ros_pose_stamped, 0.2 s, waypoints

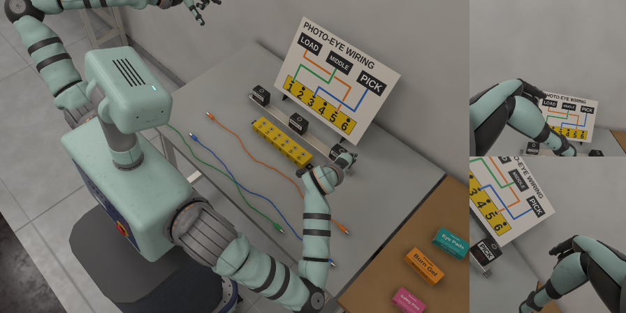R 525 -290 218, 47 -11 -88, 88 11 46, 60, tips 13 -11 103, 13 88 104, 5 36 62. L 448 221 536, 31 -80 -51, -94 -34 -4, 60, tips 13 11 103, 13 -88 104, 5 -36 63. Base. Camera -157 -516 1212, 39 41 -83, 73 -69 0
right_pose: {position: {x: 0.5248, y: -0.2903, z: 0.2182}, orientation: {x: 0.658, y: 0.711, z: 0.122, w: 0.218}}
right_gripper: {position: 0.0598}
right_thumb: {thumb_x: 0.0127, thumb_y: -0.0105, thumb_z: 0.1032}
right_index: {index_x: 0.0129, index_y: 0.0875, index_z: 0.1044}
right_middle: {middle_x: 0.0050, middle_y: 0.0362, middle_z: 0.0625}
left_pose: {position: {x: 0.4481, y: 0.2209, z: 0.5359}, orientation: {x: 0.707, y: -0.507, z: 0.414, w: 0.269}}
left_gripper: {position: 0.0599}
left_thumb: {thumb_x: 0.0127, thumb_y: 0.0105, thumb_z: 0.1032}
left_index: {index_x: 0.0130, index_y: -0.0876, index_z: 0.1043}
left_middle: {middle_x: 0.0049, middle_y: -0.0362, middle_z: 0.0625}
base: {forward: 0.0000, left: 0.0000, turn_left: 0.000}

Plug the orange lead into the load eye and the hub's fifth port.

right_pose: {position: {x: 0.5042, y: -0.3120, z: 0.1682}, orientation: {x: 0.678, y: 0.706, z: -0.025, w: 0.203}}
right_gripper: {position: 0.0611}
right_thumb: {thumb_x: 0.0126, thumb_y: -0.0102, thumb_z: 0.1033}
right_index: {index_x: 0.0137, index_y: 0.0890, index_z: 0.1043}
right_middle: {middle_x: 0.0050, middle_y: 0.0362, middle_z: 0.0624}
left_pose: {position: {x: 0.4473, y: 0.2199, z: 0.5362}, orientation: {x: 0.707, y: -0.507, z: 0.415, w: 0.268}}
left_gripper: {position: 0.0601}
left_thumb: {thumb_x: 0.0127, thumb_y: 0.0102, thumb_z: 0.1033}
left_index: {index_x: 0.0137, index_y: -0.0890, index_z: 0.1043}
left_middle: {middle_x: 0.0049, middle_y: -0.0362, middle_z: 0.0624}
base: {forward: 0.0009, left: 0.0002, turn_left: -0.001}
